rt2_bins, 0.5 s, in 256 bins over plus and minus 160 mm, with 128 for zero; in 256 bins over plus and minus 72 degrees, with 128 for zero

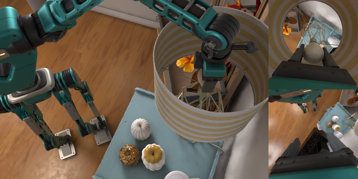R 280 47 1356, 0 0 -100, 0 100 0, 94. L 406 605 1146, 0 0 -100, 90 -44 0, 60. Camera 684 348 1809, -44 7 -89, 35 93 -10

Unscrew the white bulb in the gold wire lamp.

0 128 128 128 128 128 128 0 128 128 128 128 128 209 103
